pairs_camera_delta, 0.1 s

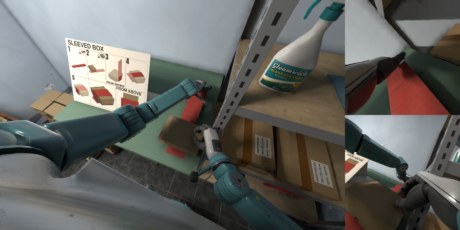R 96 79 549, -33 -3 94, 20 -98 4, 14, tips 15 33 124, 21 61 125, 4 62 125. L 140 -109 772, 9 40 91, -44 84 -32, 0, tips 65 -96 80, 23 -80 105, 5 -84 111. Base. Head 25 54. Camera 565, 0 -59 -81

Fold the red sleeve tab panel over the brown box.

R: position x=+1 y=+4 z=+4 rotation rx=-0.4 ry=+0.3 rz=+0.0 grip=+13 thumb thumb_x=-4 thumb_y=-13 thumb_z=+2 index index_x=+0 index_y=+0 index_z=+0 middle middle_x=+0 middle_y=+0 middle_z=+0 | L: position x=-9 y=-9 z=-39 rotation rx=-2.5 ry=-0.8 rz=+0.6 thumb thumb_x=-1 thumb_y=-1 thumb_z=+0 index index_x=+0 index_y=+0 index_z=+0 middle middle_x=+0 middle_y=+0 middle_z=+0 | base forward=+0 left=+0 turn_left=+0.0
